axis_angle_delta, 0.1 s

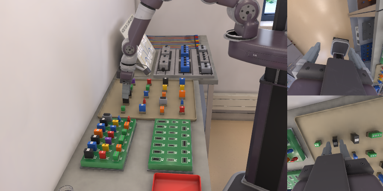R 347 -580 60, 7 -12 -99, -87 -49 0, 30. L 523 195 194, 0 0 -100, 0 -100 0, 94. Base. Camera 1205 176 644, -70 -54 -46, -59 81 -4

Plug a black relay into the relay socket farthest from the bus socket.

right position: 0.0 -0.1 -1.7; rotation: -0.89 -0.46 0.01 0.1
left position: 0.0 0.0 0.0
base: 0.0 0.0 0.0
